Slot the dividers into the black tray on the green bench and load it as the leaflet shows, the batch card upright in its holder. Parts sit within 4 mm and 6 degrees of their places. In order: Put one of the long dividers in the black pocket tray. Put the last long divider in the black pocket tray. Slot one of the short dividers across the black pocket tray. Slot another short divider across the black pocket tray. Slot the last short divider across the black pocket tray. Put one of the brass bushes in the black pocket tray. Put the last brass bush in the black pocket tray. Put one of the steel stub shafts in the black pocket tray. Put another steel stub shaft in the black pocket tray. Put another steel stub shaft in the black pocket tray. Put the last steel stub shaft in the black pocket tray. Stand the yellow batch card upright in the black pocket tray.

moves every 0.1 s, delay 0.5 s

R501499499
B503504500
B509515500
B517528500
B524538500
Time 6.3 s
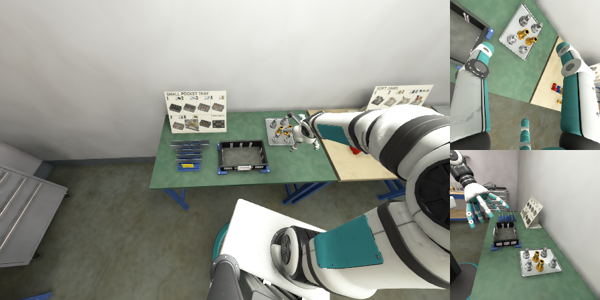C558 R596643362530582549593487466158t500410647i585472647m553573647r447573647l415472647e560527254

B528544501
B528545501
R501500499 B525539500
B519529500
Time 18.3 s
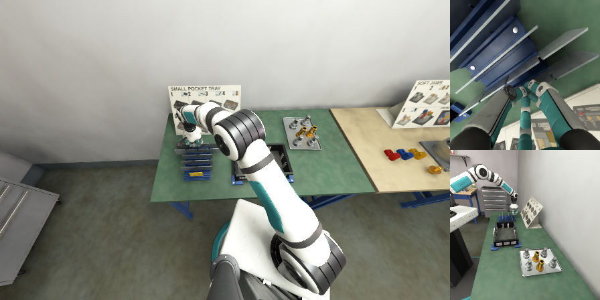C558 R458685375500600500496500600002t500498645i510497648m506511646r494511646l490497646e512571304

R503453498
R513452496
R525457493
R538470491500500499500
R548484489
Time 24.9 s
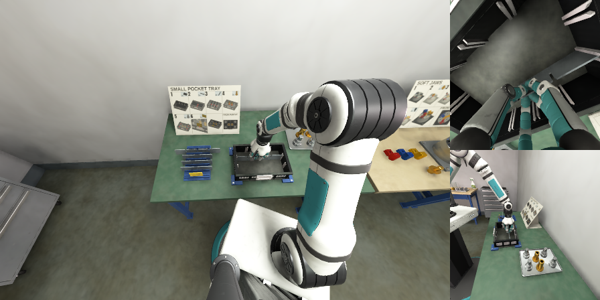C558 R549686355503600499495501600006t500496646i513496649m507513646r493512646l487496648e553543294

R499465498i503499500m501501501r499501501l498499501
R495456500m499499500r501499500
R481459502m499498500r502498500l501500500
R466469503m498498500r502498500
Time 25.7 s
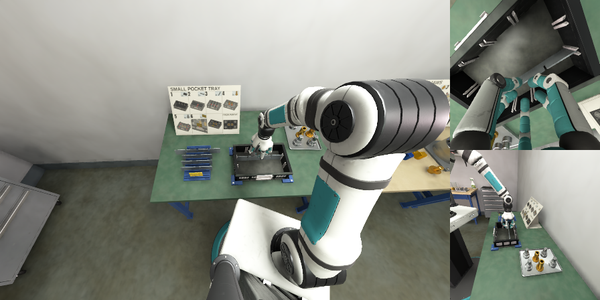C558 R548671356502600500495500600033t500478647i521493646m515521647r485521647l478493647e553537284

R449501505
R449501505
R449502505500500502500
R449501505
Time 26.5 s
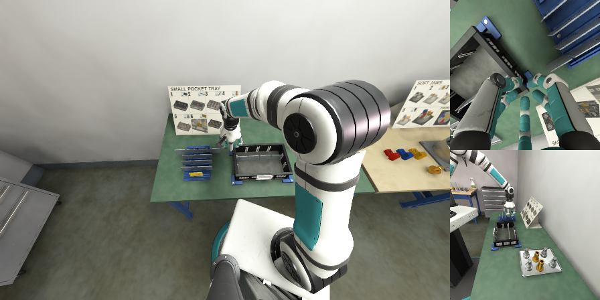C558 R507664360503600499495501600028t500478647i521493647m513518646r487518647l479493647e538540286

R456511504
R462515503
R472519502
R483520501
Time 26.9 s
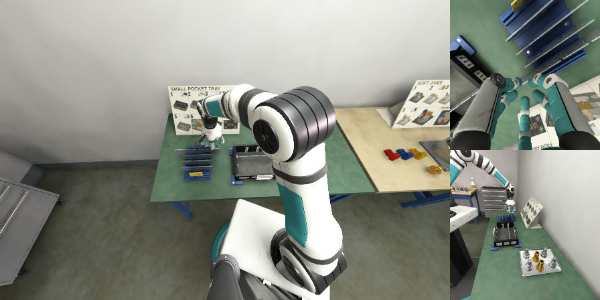C558 R484665363501600499495501600028t500478647i521493647m513518646r487518647l479493647e528547290

R492516500
R497512499
R500507499500500501500
R501503499
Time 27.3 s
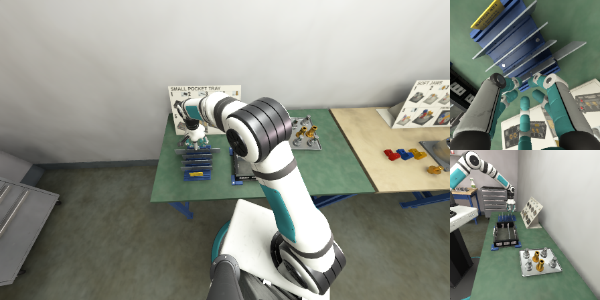C558 R464670365501600500495500600028t500478647i521493647m513518646r487518647l479493647e517556295

hold
hold
hold
Rt500508501i504499500l496499500
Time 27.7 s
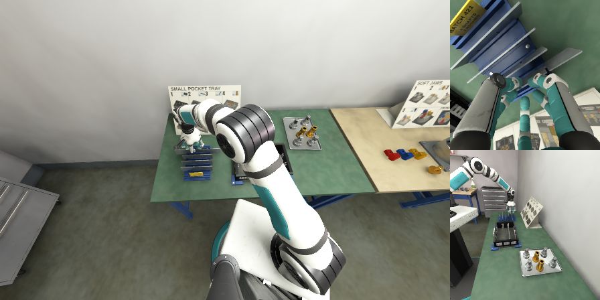C558 R459678366501600500495500600028t500478647i521493647m513518646r487518647l479493647e513562298

hold
Rt500508500
Rt500508499
hold
hold
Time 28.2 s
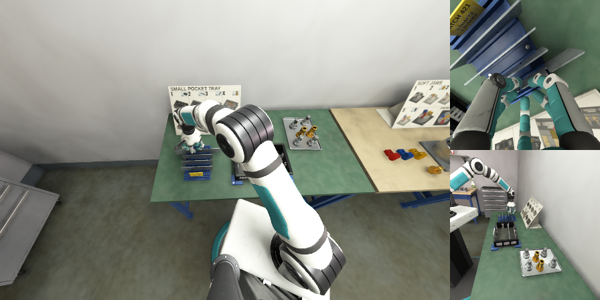C558 R459679366500600500495501600028t500478647i521493647m513518646r487518647l479493647e513562298

hold
hold
hold
R500503498501501500500
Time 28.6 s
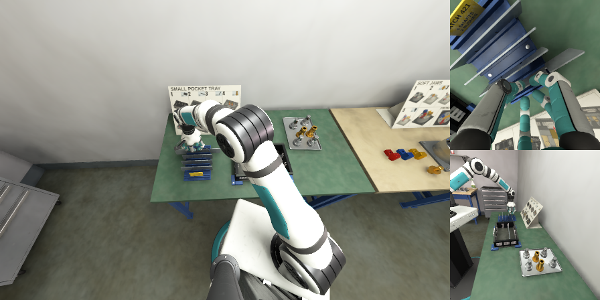C558 R459679366500600500495500600021t500488647i525492647m513518646r487518647l476492647e513562298

R500507497
R500510498
R501510499
R501508499500500501500
R501504499
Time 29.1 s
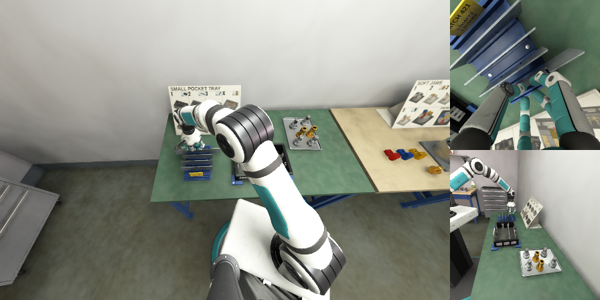C558 R459679366500600500495500600019t500492647i525492647m513518646r487518647l475492647e513562298

hold
hold
hold
Rt500504500i497501500m498497500r502497500l503501500
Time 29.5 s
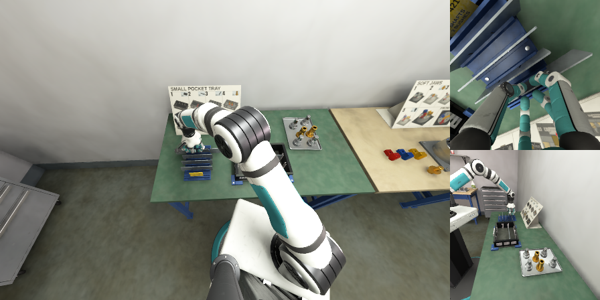C558 R459684365500600500495500600019t500492647i525492647m513518646r487518647l475492647e512564299

Ri495501500m497496500r503496500l505502500
Rr503496500
Ri495501500m497496500r503495500l505502500
Ri495502500m497496500r503495500l505502500
Ri495502500m497496500r504495500l505502500
Ri495502500m497495500r500499499l505502500
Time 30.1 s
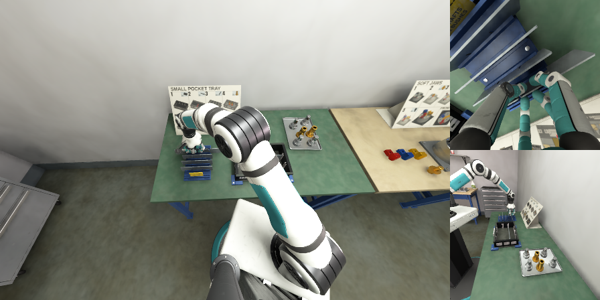C558 R459685366500600500495500600017t500493647i524492647m513518646r487517647l476492647e512564299

Ri495502500m500499500r500500499l506502500
Ri494502499m500500499l506502499
Ri494502499
Ri493502499l501500499
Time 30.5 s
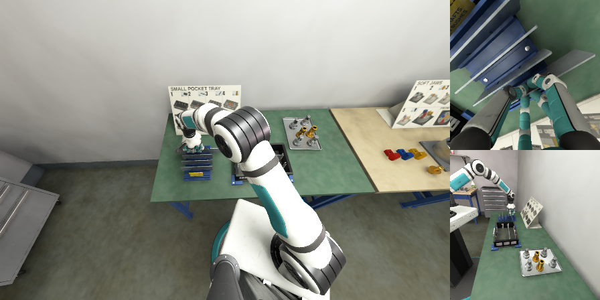C558 R459685366500600500495500600007t500495647i518494647m509513647r491512648l482494647e512564299

Ri493503499
Ri491503500
Rt500502499i490503500m499498499r501497499l504501499
Rt500510494i484505489m493489493r508488492l514505492
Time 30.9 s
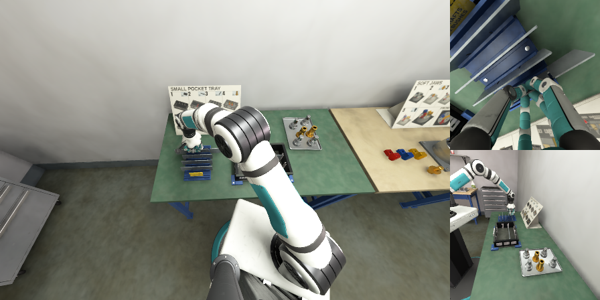C558 R459684366500600500495500600007t500495647i514495648m508512648r491513647l486495648e512564299

Rt500517488i473509477m486480484r514480484l524508483
Rt500521484i468511469m483476479r517475478l529510477
Ri469510473
Rt500519487m485476480r515476480l527508479
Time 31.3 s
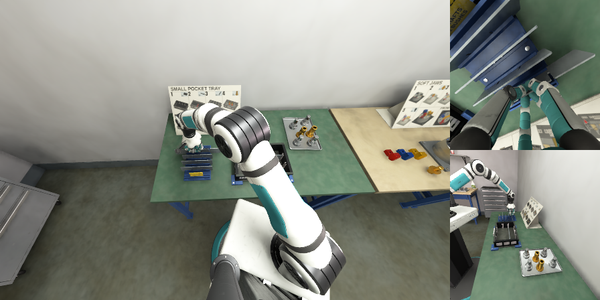C558 R459685366500600500495500600008t500495647i512496650m508513647r491513647l486495648e512564299

Rt500518487
hold
hold
R500488499
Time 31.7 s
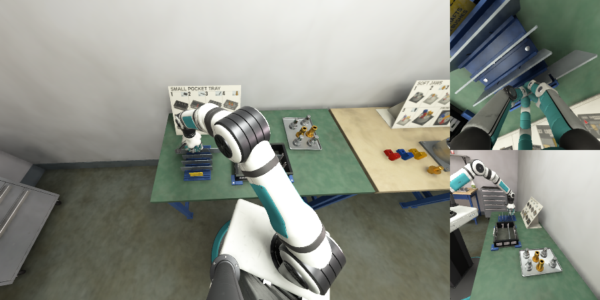C558 R459685365500600500495500600002t500498645i510498648m506511646r494511646l490497645e512564299

R500476499
R501462498
R504453497
R513451495500500499500
R526458492
R539472489500500499500
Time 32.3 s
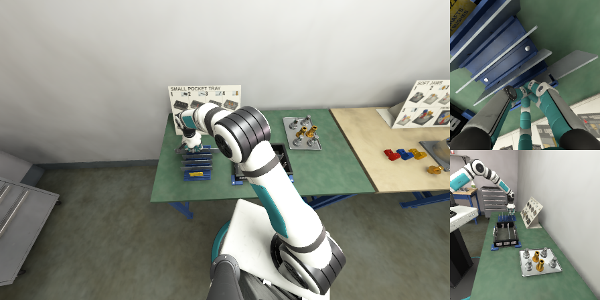C558 R459683365500600500495500600002t500499645i510498648m506511645r494511646l490498645e513564299

R548485486
R552494485500500498500
R553498485m486476480r514475480
R552499485499500498500
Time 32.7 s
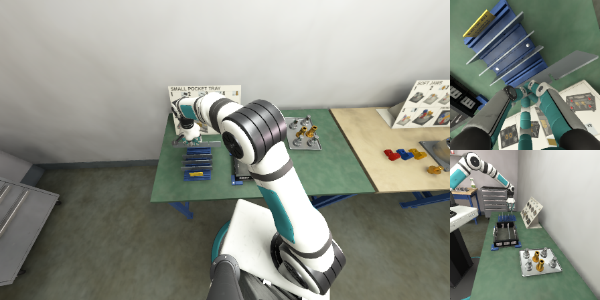C558 R461665365500600500495500600002t500499645i510498648m506511645r494511646l490497645e518554293

R552499485
R553499485500500498500
R553499484
R552498484
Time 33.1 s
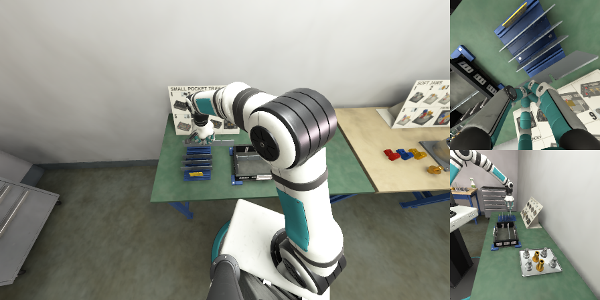C558 R483657359501600501495499600002t500499645i510498648m506511645r494511646l490497645e532541284

R552499485500499498500
R552500485
R552501485500500498500t500519486m487476481
R548502486
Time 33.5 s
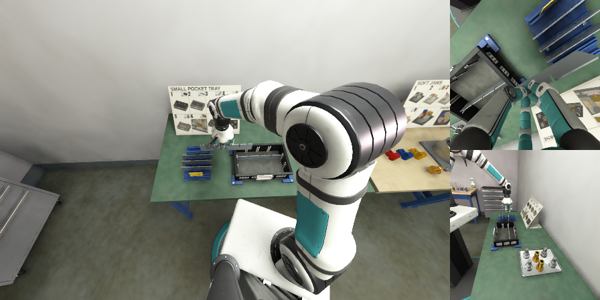C558 R503657353503600500495500600002t500499645i510498648m506511645r494511646l490497645e540536278

R543505487500500498500
R534508490
R526509492
R516509495
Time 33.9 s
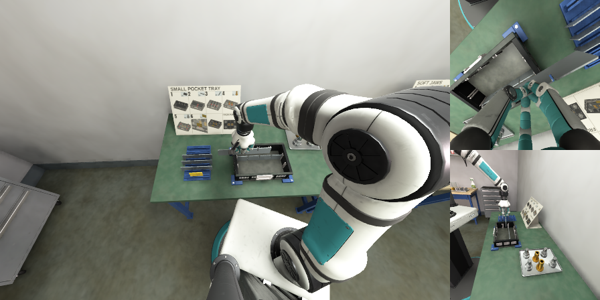C558 R526657347504600501494500600002t500499645i510498648m506511645r494511646l490497645e548532270

R508509497
R504506499
R502503499
hold
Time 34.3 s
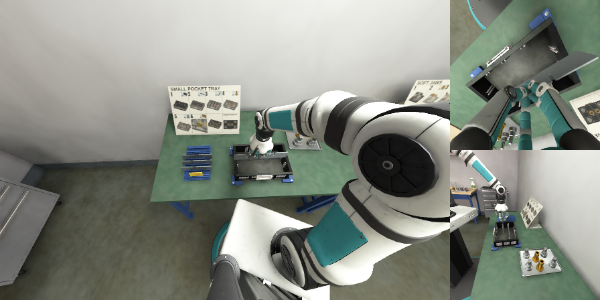C558 R546660342506600501494500600002t500499645i510498648m506511645r494511646l490497645e554530266

hold
hold
Rm488475481r513475481
hold
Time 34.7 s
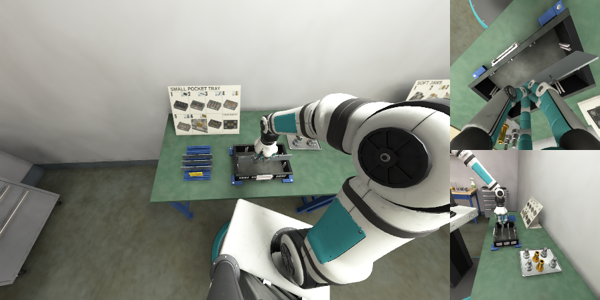C558 R549663341506600501494500600002t500499645i510498648m506511645r494511646l490497645e554530268

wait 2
R500504498500499499500
R500508498
R500510498
R500509498501500500500
R499507498
R498504499500500501500
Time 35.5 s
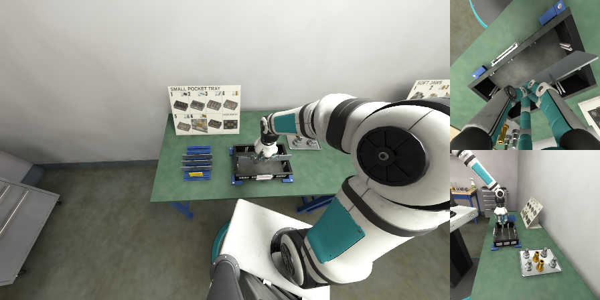C558 R549664341507600501494500600002t500499645i510498648m506511645r494511646l490497645e554530268

R499503499500500502500
R501504499500500503500
R503505499500500503500
R503505499500500503500
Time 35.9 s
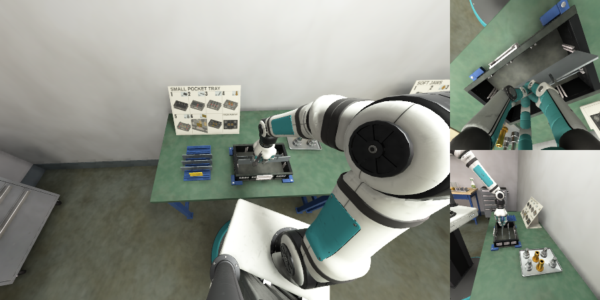C558 R549668341508600501494500600002t500499645i510498648m506511645r494511646l490497645e554531271

R502507499
R501509499500500501500
R501512499
R501515499
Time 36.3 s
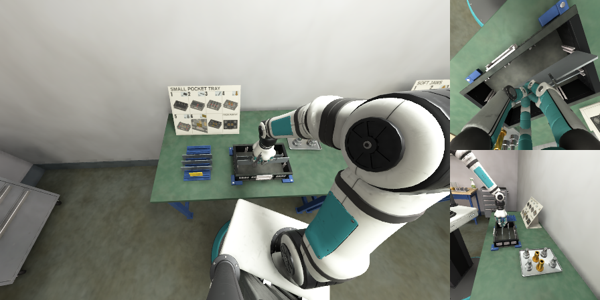C558 R549670341505600501494499600002t500499645i510498648m506511645r493511646l490497645e554532273

R501515499
R501514498
R501514498
R500514499t500520485m489475481r512475480
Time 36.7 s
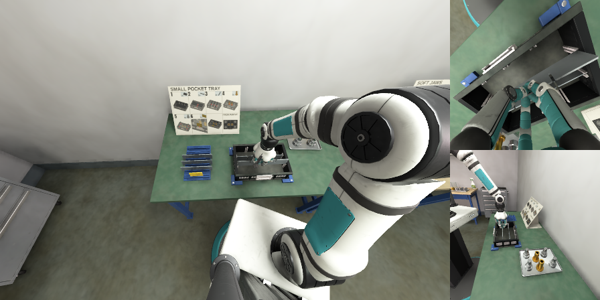C558 R549674341502600501494500600002t500499645i510498648m506511645r493511646l490497645e554533275

R500511499
R501508499
hold
hold
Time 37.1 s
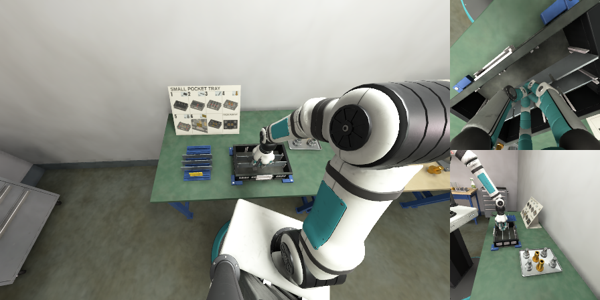C558 R549682341502600500494500600002t500499645i510498648m506511645r493511646l490497645e554536282

R500500498
hold
Rt500516489i476507482m490482487r510481486l521506485
R501501499t500505497i491503495m497493496r503493496l507502496
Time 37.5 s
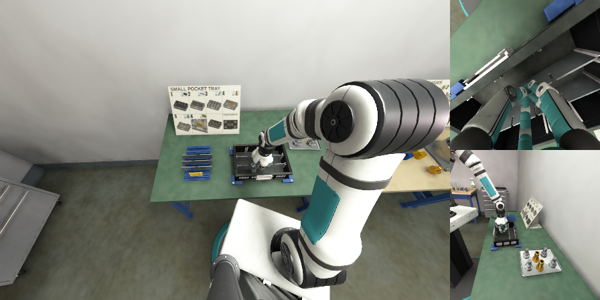C558 R549686341502600500494500600002t500499645i510498648m506511645r493511646l490497645e553538285

Rt500499500i501500500m501500500r499500500l499500500
hold
Rm500500499r500500499
R501500498t500499500i499501499m500500499l501500499
R501498498t500497500i501500499m502502500r498502500l499500499
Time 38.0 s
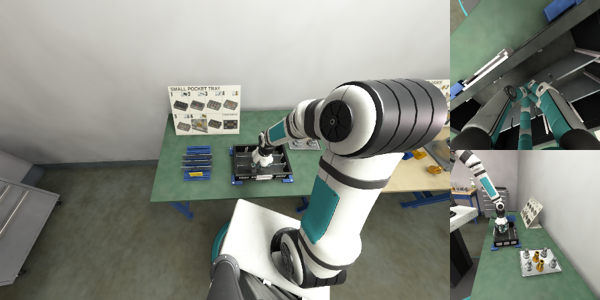C558 R549686341502600501494499600002t500498645i510498648m506511645r493511646l490497646e553538286

R500497499t500491500i505498498m505505500r495505500l495499499
R500495499t500484502i506498498m509509500r492509500l492497500
R500486499t500485501i507497498r493508500l491497500
R500475499m504504501r496504501l494498501
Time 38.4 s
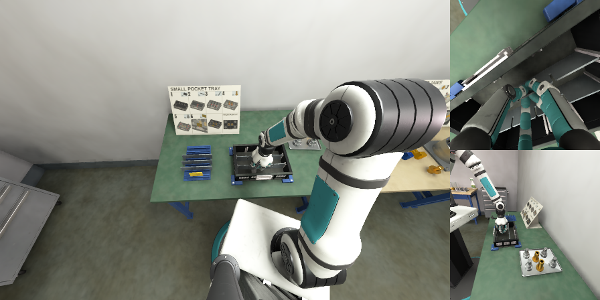C558 R549686341502600501494499600007t500497645i513496649m507513646r493513646l487496647e553538286

R499462499t500496500i503499500
R494454500m499499501r501499501l500500501
R477460504m499498500r501498500l502500500
R460472507m498497500r502497500
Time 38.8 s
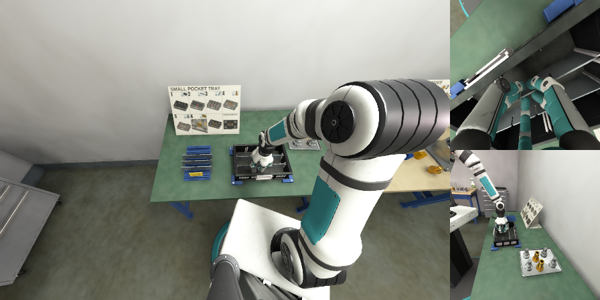C558 R549685341502600500494500600025t500485646i517495647m513519645r487519646l481494646e553537285

R450486509r502497500
R447496509500500501500m498498500
R446501509m499498500
R446502509500501502500
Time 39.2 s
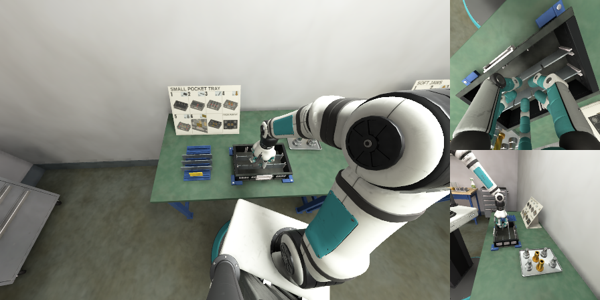C558 R547668341502600501494499600033t500478646i521493647m515521647r485521647l477493647e554532273

R446502509
R446502509
R446502509
R447502509
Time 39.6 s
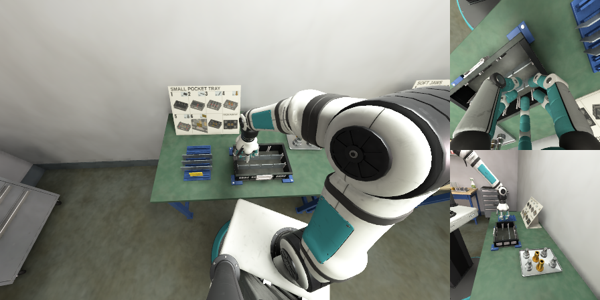C558 R525663345502600501494499600029t500478646i521493647m514519647r487518647l479493647e549532272

R447504509500500501500
R447506508
R450509508
R456513507500500502500
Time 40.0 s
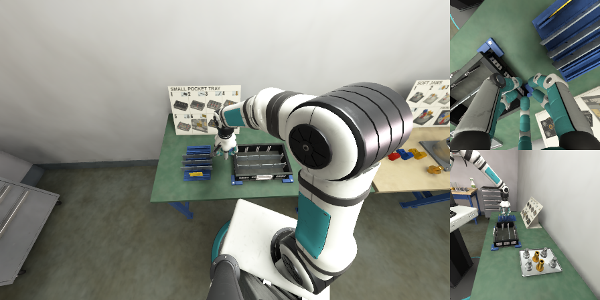C558 R500664350501600501495500600028t500478646i521493647m513518647r487518647l479493647e539536279

R467518505
R478521503
R488519501
R496514500
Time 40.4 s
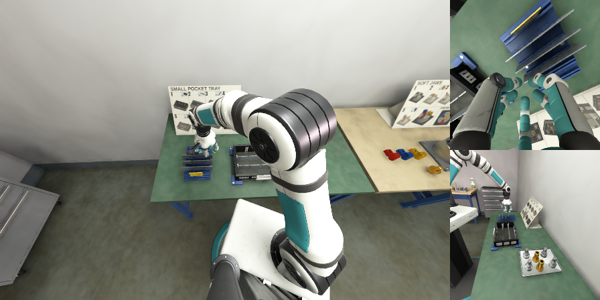C558 R477667354501600500495500600028t500478646i521493647m513518647r487518647l479493647e527544285

R500508500
R501504499
hold
hold
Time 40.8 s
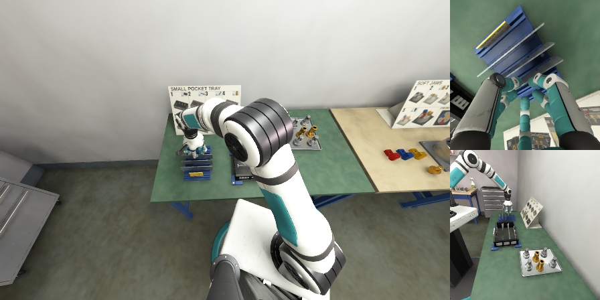C558 R463675356500600500495500600028t500478646i521493647m513518647r487518647l479493647e518553291

hold
Rt500508501i504498500l496499500
hold
Rt500508500i503499500
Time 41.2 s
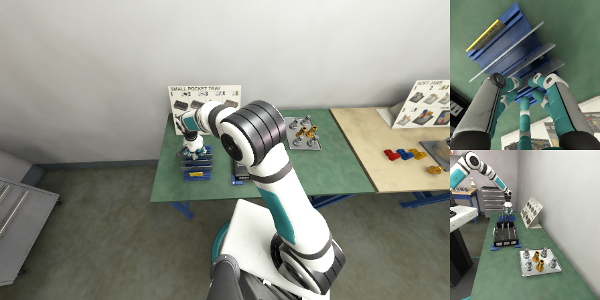C558 R463679356500600500495500600028t500478646i521493647m513518647r487518647l479493647e516555293

Rt500508499
hold
hold
hold
hold
